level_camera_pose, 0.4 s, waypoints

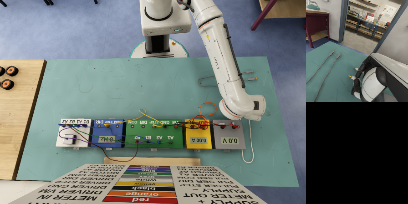R 389 754 245, 0 96 29, 100 1 -5, 0, tips 25 53 154, 26 79 157, 9 62 96, -14 59 85, -30 57 77. Base. Camera 774, -4 95 32, 100 5 0
R597688311500596529600501495000t500500500i500500500m500500500r500500500l500500500 B500500500

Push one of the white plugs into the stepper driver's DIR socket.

R598683314501596528600501496000t501505498i501495498m500501498r500501498l500501498
